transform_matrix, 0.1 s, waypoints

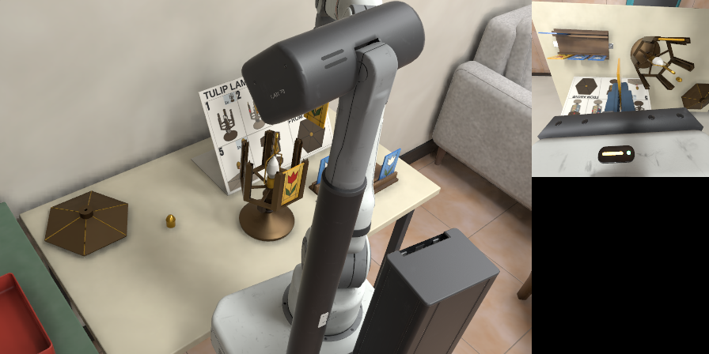R 463 -206 1117, 0 0 -100, -30 95 0, 3. Base. Camera -428 477 1826, 63 -40 -67, -47 -88 8
matrix: -0.954 -0.301 0.003 0.463 -0.301 0.954 0.002 -0.206 -0.003 0.001 -1.000 1.117; gripper: 0.003
base: 0.000 0.000 0.000

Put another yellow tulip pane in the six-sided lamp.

matrix: -0.928 -0.372 0.001 0.466 -0.372 0.928 0.000 -0.192 -0.001 0.000 -1.000 1.118; gripper: 0.004
base: 0.001 0.000 -0.001
